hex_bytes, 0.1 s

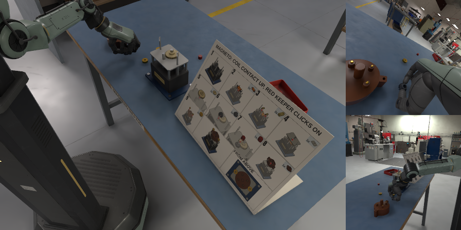R -213 716 942, 1 100 0, 100 -1 9, 10, tips 22 36 129, 24 75 130, 8 54 76, -13 51 67. Base. Camera 738, -1 77 64, 100 2 0

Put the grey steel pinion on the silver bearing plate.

7FF8067AC80E802847FFF800800800800800800800800800800800800800800800
